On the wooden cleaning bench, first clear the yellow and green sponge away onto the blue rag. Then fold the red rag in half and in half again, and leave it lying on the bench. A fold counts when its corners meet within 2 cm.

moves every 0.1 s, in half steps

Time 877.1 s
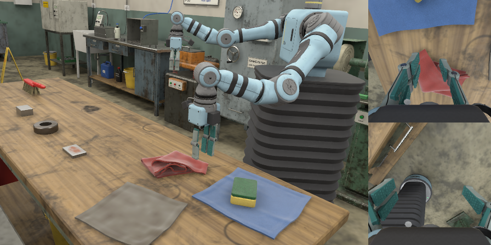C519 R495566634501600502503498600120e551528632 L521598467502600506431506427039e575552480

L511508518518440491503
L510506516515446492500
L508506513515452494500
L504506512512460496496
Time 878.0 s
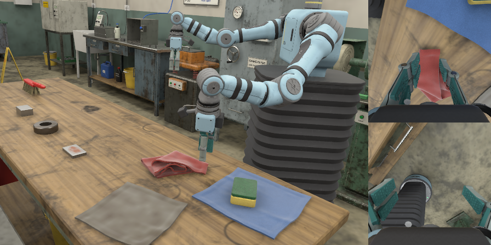C519 R495567634501600502503498600120e551528632 L522600472502598522477522405038e577551478

hold
hold
L497524497501500503503
L494546494501500504500
L494550494501500504500
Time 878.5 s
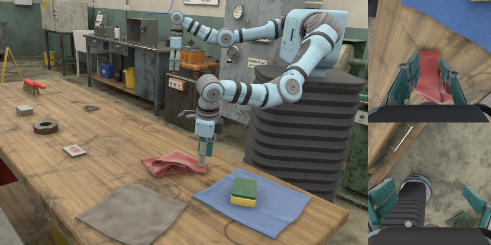C519 R495566634501600502503498600120e551528632 L522605472501597523476522405041e577552479

L493544496501500504495
L493536496
L495526496499500504487
L499512502
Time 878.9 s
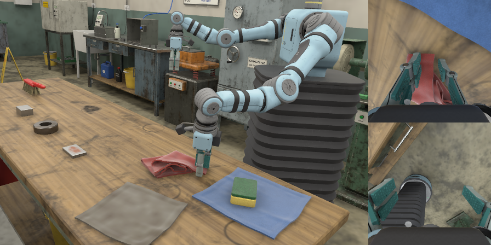C519 R494567634501600502503498600120e551528632 L521613471499597524476523406029e575552481

L502506507499500504488
L503506509499500502500
L503504511500500500490
L503504511
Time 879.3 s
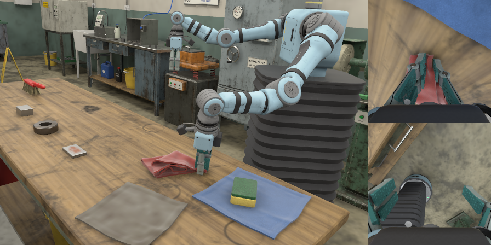C519 R495566634501600502503498600120e551528632 L521614472498597523476522406011e577554481

L501502509500500500497
L502500507
hold
hold
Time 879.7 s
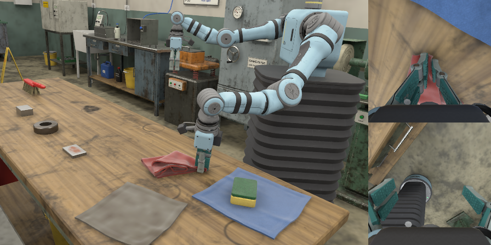C519 R495566634501600502503498600120e551528632 L521614474498597523476522405007e578555481

L500502500
hold
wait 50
L500498500
L498488499498502499500
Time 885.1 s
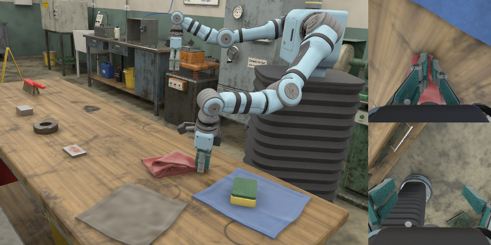C519 R495566634501600502503498600120e551528632 L521614474498597523476522406007e578555481

L494476498497504497500
L491466495495508496500
L487464496495512496500
L484472497494512498500
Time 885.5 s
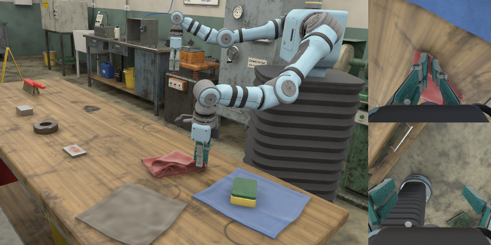C519 R495566634501600502503498600120e551528632 L520607473501598520471520406007e574552482

L488480498496510499500
L494488498499506497495
hold
hold
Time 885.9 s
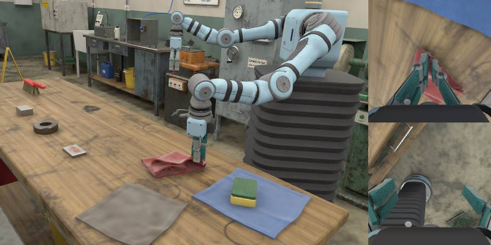C519 R494567634501600502503498600120e551528632 L518605472503598519466519408004e571550483

hold
hold
hold
L491496497496508501500
L479490493491516501500
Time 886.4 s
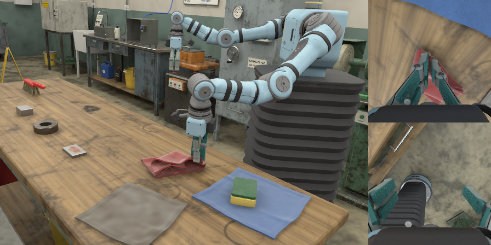C519 R495566634501600502503498600120e551528632 L518605472503598518466518408004e570549484

L471486492487522502500
L467486491484526503500
L466488493482528504500
L464490494481530506500
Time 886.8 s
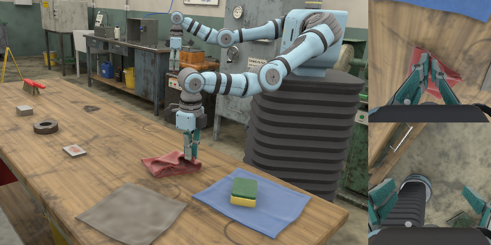C519 R494567634501600502503498600120e551528632 L511602470504600507448508415004e563544488

L465494497482528509500
L465496497482528511500
L465500497482528511500
L465502497483528513500
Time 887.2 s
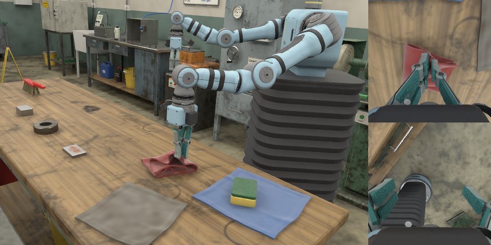C519 R495566634501600502503498600120e551528632 L503601469498600494431494428004e560544493

L467504498482526515500
L470506496484524516500
L472510495487522515500
L474510496489520513500
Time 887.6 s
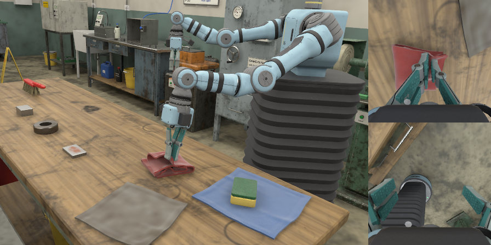C519 R495567634501600502503498600120e551528632 L496603468485598484420479443004e561547495

L478510497492516510500
L484510499495512509500
L492506499
L498502499499504504500
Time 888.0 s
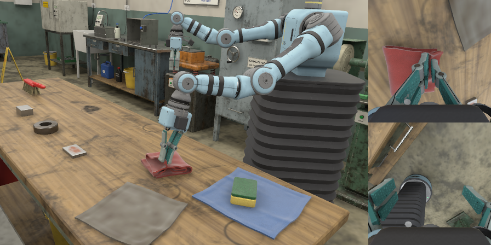C519 R494567634501600502503498600120e551528632 L493605468479596482417473451004e562549495

L500498500499502502500
hold
L500502500
L496508501499502502500
